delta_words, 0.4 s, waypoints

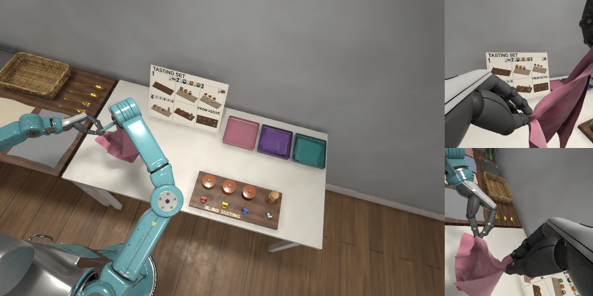R -300 799 490, -7 100 -4, -50 0 87, 0, tips 16 41 126, 22 50 126, 8 48 126. L -418 913 515, 72 65 -24, -34 3 -94, 0, tips 13 -44 123, 25 -50 125, 3 -54 125. Base. Camera 2051, 9 89 46, 100 -10 0

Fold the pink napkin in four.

R right 0 tipaway 0 open 1t502532486i496480491m497490494 L right 0 tipaway 0t505478489i494514493m501509496
